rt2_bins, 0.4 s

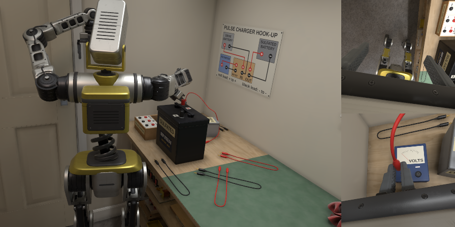R 615 -506 163, 26 -67 -70, -94 -35 -1, 11. L 397 72 484, 0 0 -100, 0 -100 0, 110. Base. Camera -1110 -7 754, 91 -22 -35, -20 -98 7

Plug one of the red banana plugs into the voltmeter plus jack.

0 128 128 128 128 128 128 255 128 128 128 128 128 128 0 128 128 128
